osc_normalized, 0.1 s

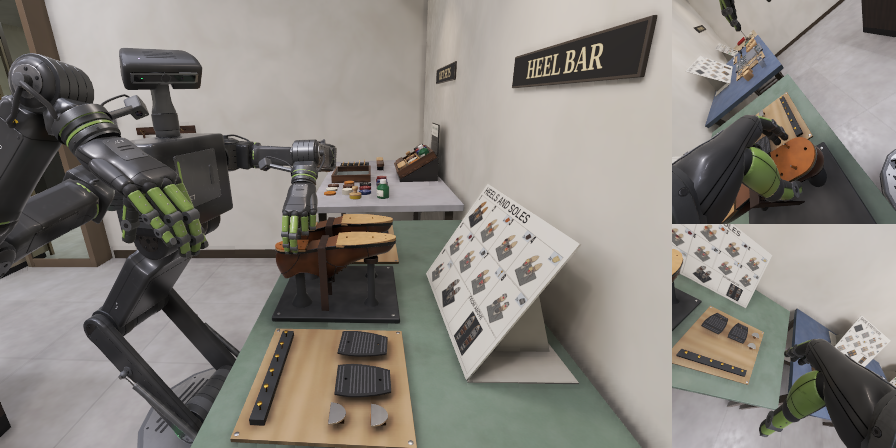R 399 -451 1122, 0 0 -100, 100 0 0, 96, tips 15 -12 123, 21 106 124, 4 106 125, -13 107 122, -28 104 102. L 415 -89 977, -4 -3 -100, -23 97 -2, 66, tips 15 -6 124, 24 -87 126, 6 -87 125, -10 -40 64, -22 -39 58. Base. Camera 771 -802 1285, -31 89 -32, 95 32 -4

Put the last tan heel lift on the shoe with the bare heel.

[0.000, 0.000, 0.000, 0.000, 0.000, 0.000, -1.00, 0.000, 0.000, 0.000, 0.000, 0.000, 0.000, 0.000, 0.000, 0.000, 0.000, 0.000, 0.000, 0.000, 0.000, 0.000, -0.003, 0.017, 0.055, 0.000, 0.000, 0.000, -0.37, 0.000, 0.000, 0.000, 0.000, 0.000, 0.000, 0.000, 0.000, 0.000, 0.000, 0.000, 0.000, 0.000, 0.000, 0.000, 0.000, 0.000, 0.000]
